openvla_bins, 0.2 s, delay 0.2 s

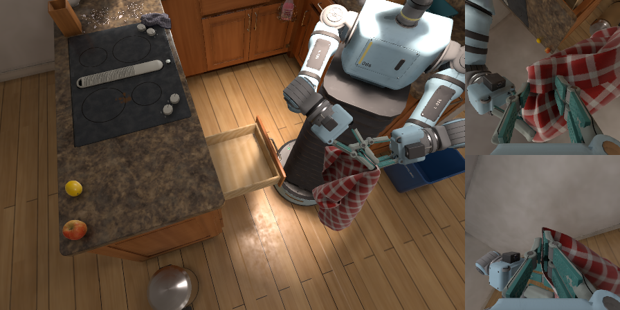R 319 12 591, 67 72 -16, -64 67 37, 2. L 332 4 671, -94 24 23, 31 88 35, 46. Camera 1970, 0 -44 -90

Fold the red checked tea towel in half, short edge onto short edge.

128 128 128 128 128 128 0 128 128 128 128 128 128 57
